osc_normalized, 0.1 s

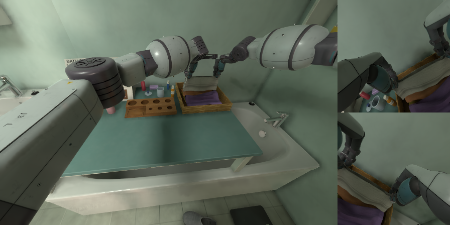R 991 -410 181, 21 0 -98, 98 1 21, 0, tips 20 46 153, 30 64 155, 6 63 154. L 991 -218 185, 21 0 -98, -98 -1 -21, 0, tips 22 -46 153, 30 -67 155, 6 -65 155. Base. Head -6 41. Camera 240 -8 528, 75 -7 -66, -10 -100 0

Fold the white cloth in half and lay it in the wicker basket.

[-0.028, -0.005, -0.014, -0.001, -0.013, 0.000, 1.00, 0.000, 0.000, 0.000, 0.000, 0.000, 0.000, 0.000, 0.000, 0.000, -0.029, 0.001, -0.024, 0.000, 0.000, 0.000, 1.00, 0.000, 0.000, 0.000, 0.000, 0.000, 0.000, 0.000, 0.000, 0.000, 0.000, 0.000, 0.000, 0.000, 0.000]
